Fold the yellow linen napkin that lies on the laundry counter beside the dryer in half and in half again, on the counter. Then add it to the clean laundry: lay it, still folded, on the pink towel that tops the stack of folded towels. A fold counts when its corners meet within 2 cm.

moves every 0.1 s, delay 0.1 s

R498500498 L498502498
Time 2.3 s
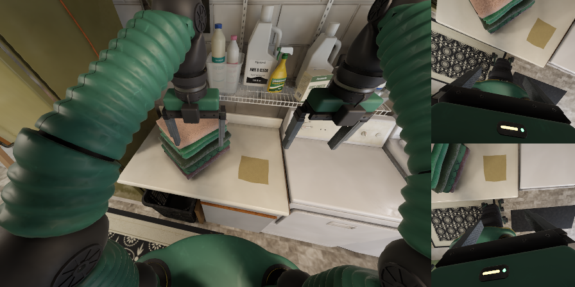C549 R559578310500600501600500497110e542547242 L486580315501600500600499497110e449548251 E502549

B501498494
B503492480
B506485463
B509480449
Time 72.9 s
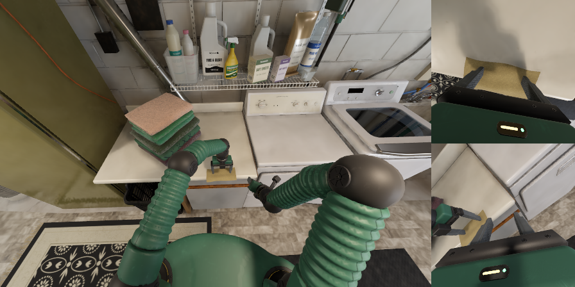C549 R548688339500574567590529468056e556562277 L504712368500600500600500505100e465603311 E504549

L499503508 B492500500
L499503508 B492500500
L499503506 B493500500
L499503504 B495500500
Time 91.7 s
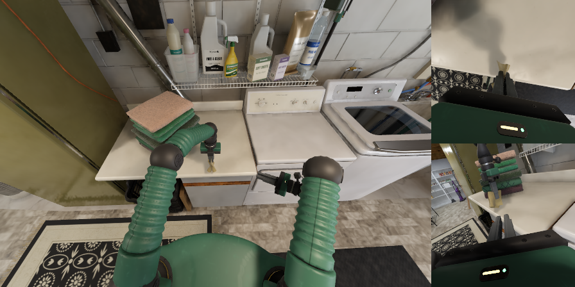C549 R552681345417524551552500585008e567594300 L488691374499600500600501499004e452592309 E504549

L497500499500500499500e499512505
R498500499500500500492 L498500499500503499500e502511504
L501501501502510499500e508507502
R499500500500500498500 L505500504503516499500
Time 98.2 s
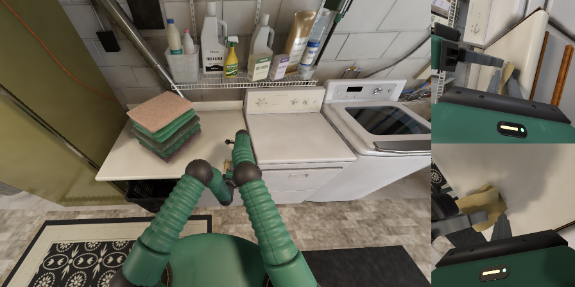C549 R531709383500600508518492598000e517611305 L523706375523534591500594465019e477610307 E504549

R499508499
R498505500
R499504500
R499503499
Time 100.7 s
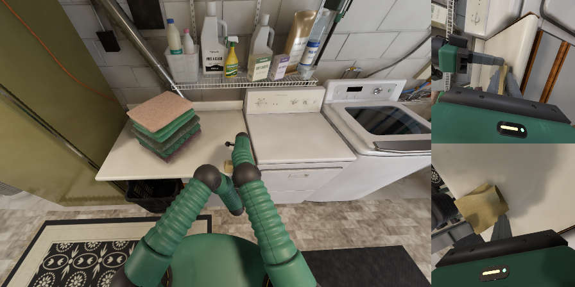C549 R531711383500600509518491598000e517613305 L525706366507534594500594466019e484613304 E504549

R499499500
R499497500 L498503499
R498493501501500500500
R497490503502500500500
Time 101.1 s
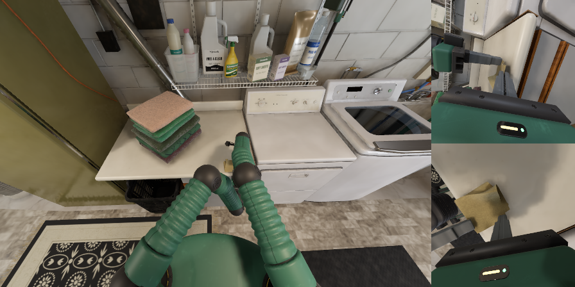C549 R531710383500600509518491598000e517612305 L525708366507535594500594465002e484613303 E504549

R494490507503500500500
R491492511503500500500
R489497513503500500500 L499500500
R489501514503500500500
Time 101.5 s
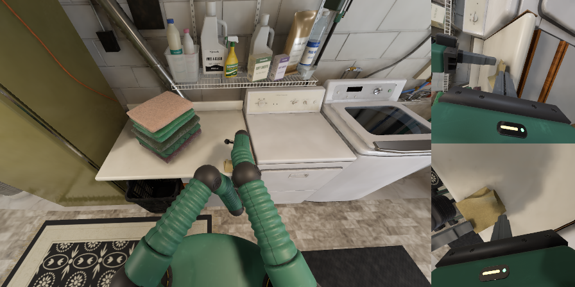C549 R529706387500599513518488598000e517612305 L525708366507535594500594465002e484613304 E504549

R490504513
R492506511502500500500 L498500499
R494506507
R495503504
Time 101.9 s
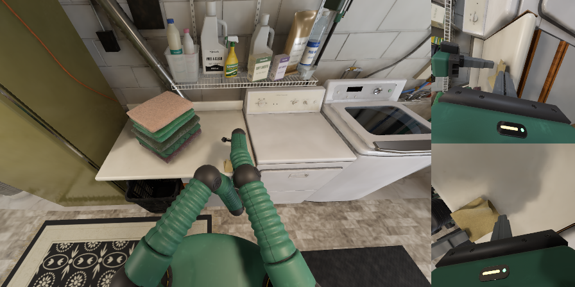C549 R525708392500599515518485597000e518618306 L525708366507535594500594465002e484613303 E504549

R497502501
hold
hold
hold
R500500500500492498500
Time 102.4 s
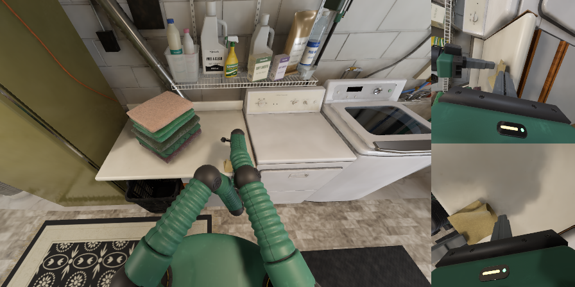C549 R525709392500599516518485597000e519619307 L525708366507535594500594465002e484613303 E504549

R501501499500484497500
R501502498500481497500
R502503498500481497500
R502503499500481497500
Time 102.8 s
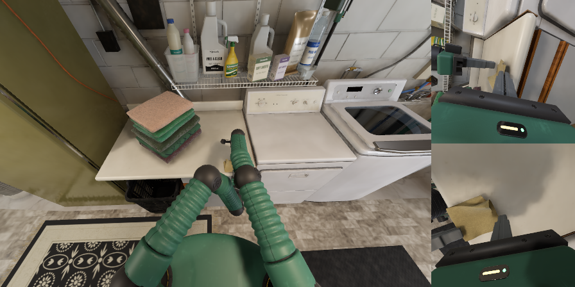C549 R525709392500599516496484599000e519618307 L525708366507535594500594465002e484613303 E504549

R502503499500482497500
R501504499500483497500
R500504499500486497500
R500503499500492499500
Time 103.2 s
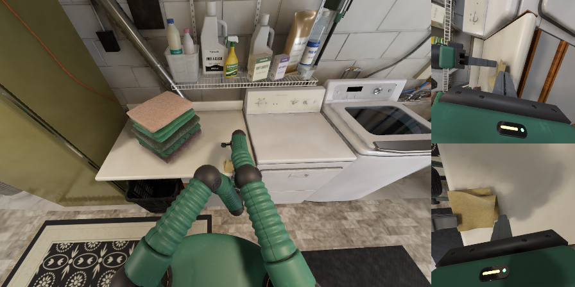C549 R526710392500599516470485594000e519618307 L525708366507535594500594465002e484613303 E504549

hold
R499500499
hold
hold
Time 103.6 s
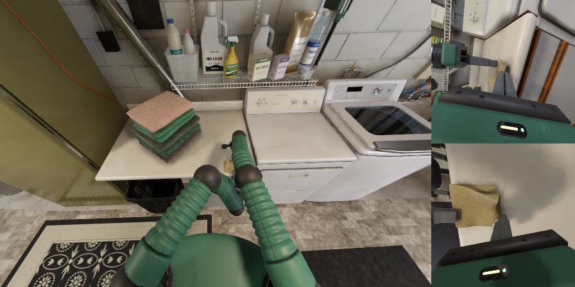C549 R526711392500599516466485593000e519618307 L525708366507535594500594465002e484613303 E504549

hold
R499501500
R499502500
R499503500
hold
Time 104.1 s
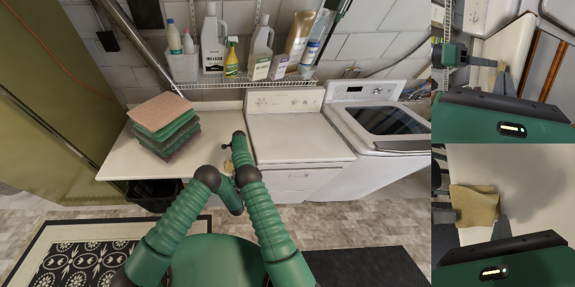C549 R526711392500599516466485593000e520619307 L525708366507535594500594465002e484613303 E504549

R499502500
R500502499
R502502498
R504503496
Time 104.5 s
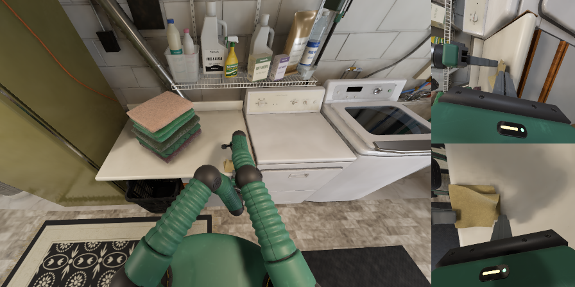C549 R527711392500599516466485593000e520618307 L525708366507535594500594465002e484613304 E504549

R505503495
R505503495500500499500
R504503495
R504503495
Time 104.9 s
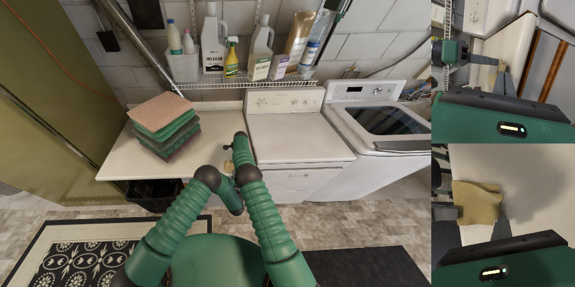C549 R529711391500599516466485593000e519616307 L525708366507535594500594465002e484613304 E504549

R504503496
R503503496
R502503497
hold
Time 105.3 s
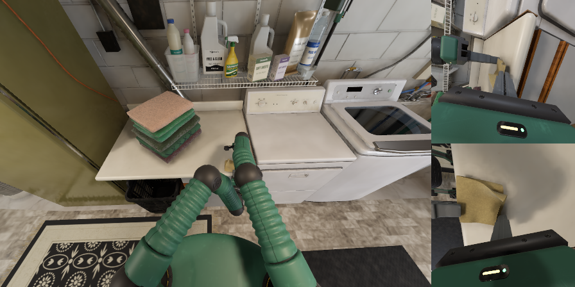C549 R531711389500599516466485593000e519614306 L525708366507535594500594465002e484613304 E504549

R500503498
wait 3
R499500499
hold
R499498500
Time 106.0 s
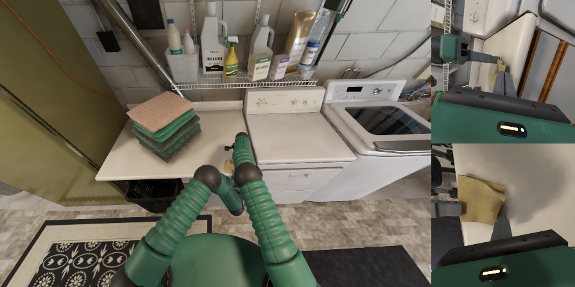C549 R531711389500599516466485593000e518614306 L525708366507535594500594465002e484613304 E504549

R498496501
R495494504
R493495507
R491497508
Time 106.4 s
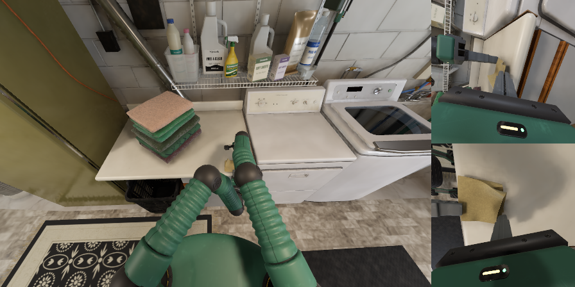C549 R530709390500599516466485593000e519615306 L525708366507535594500594465002e484613304 E504549

R491499507
R493500504
R495500503
hold
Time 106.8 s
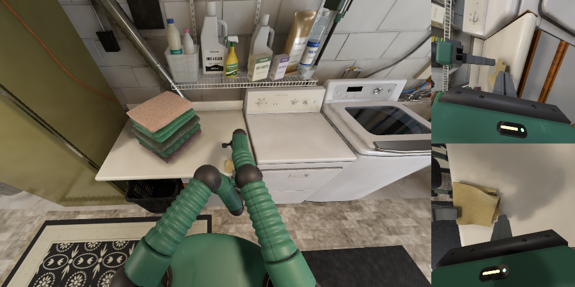C549 R527708393500599516466485593000e520618307 L525708366507535594500594465002e484613303 E504549

hold
R498500500
hold
hold
hold
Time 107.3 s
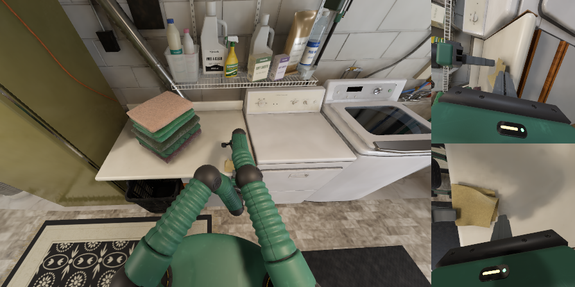C549 R526708393500599516466485593000e520619307 L525708366507535594500594465002e484613303 E504549

Re514498504
hold
R498498500 L499499499500500500510
R496494499499502501500 L498498499500500500507
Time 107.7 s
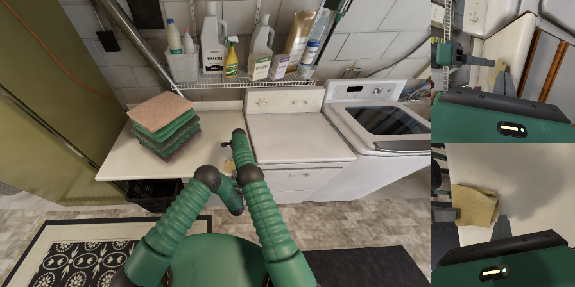C549 R526708393500599516466485593000e521618307 L525708366507535594500594465004e484613303 E504549

R493489498498504502500 L498498499
R490485498499505503500e511490502 L498498499
R485484497499505503500e508488501
R479486495499505503500
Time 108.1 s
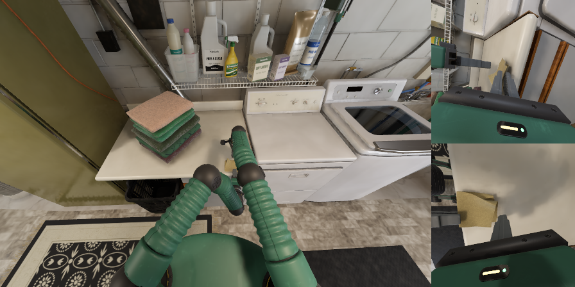C549 R523703392497599514473486595000e521615307 L525707366507535593500594465008e484612303 E504549

R474490494498505502500
R471494494498505502500
R472499494498505503500
R475502495499505503500e505498502
